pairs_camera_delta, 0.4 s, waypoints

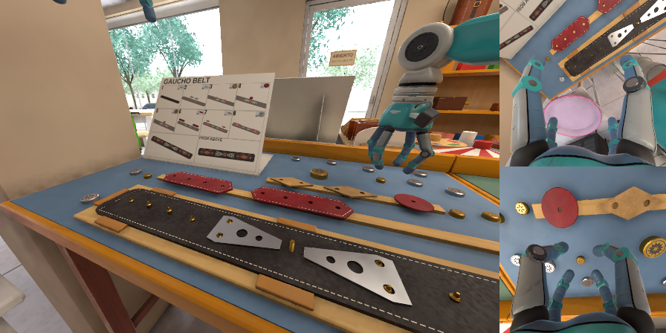R 316 -9 377, -1 92 38, -34 -36 87, 51, tips 0 -36 123, 29 0 123, 0 29 124, -28 0 123. L -172 -215 197, 0 92 38, 98 7 -18, 126, tips 0 73 123, 73 0 123, 0 -73 123, -73 0 123. Base. Camera 1059, 0 -92 -38

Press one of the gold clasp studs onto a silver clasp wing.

R: position x=+16 y=+2 z=+24 rotation rx=+0.0 ry=-3.5 rz=-1.6 grip=-21 thumb thumb_x=+0 thumb_y=+8 thumb_z=-1 index index_x=-5 index_y=+0 index_z=-1 middle middle_x=+0 middle_y=-5 middle_z=-1 ring ring_x=+4 ring_y=+0 ring_z=-1 | L: position x=+0 y=+0 z=+0 | base forward=+0 left=+0 turn_left=+0.0
